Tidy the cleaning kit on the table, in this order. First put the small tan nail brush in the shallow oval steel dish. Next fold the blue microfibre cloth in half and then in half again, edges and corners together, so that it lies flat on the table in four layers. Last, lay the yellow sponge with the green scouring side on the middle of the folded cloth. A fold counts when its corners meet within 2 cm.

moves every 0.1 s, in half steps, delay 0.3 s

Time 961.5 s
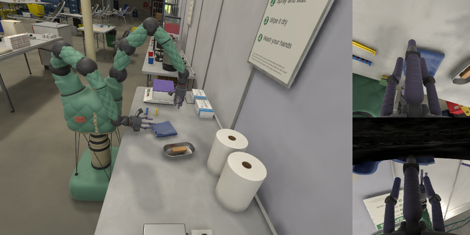C531 R482682509589523539455549574056e390589489 L527657543500600500590500457038e466532543

R504500506501500496500
R512502508502498492500
R517502512
R520500511502500494500
R518498510501500496500
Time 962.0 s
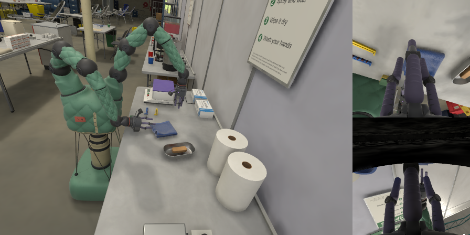C531 R483682510589521540455549575056e391590489 L527657544500600500590500457038e466532543

R516498509503500497500
R510496508
R505496504
hold
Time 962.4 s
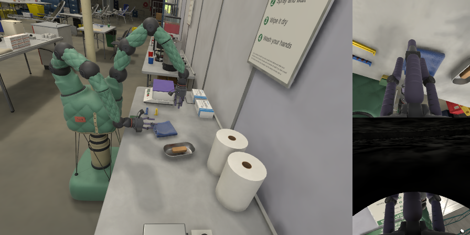C531 R486682512590518541456549575056e393593491 L527657544500600500590500457038e466532543

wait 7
R499496502
hold
R499496502497500503500
R501496503494500513500
R505496504488500523500
